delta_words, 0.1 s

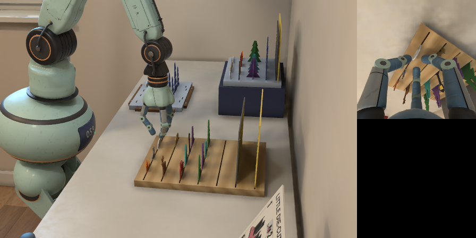R -74 643 1280, -1 100 -6, 98 0 -19, 24, tips 0 -20 146, 17 10 146, -17 10 146. Base. Camera 712, -1 43 90, 100 3 0

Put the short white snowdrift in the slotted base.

R right 1 down 6 near 2 tipaway 0t500500500i500500500m500500500 B500500500
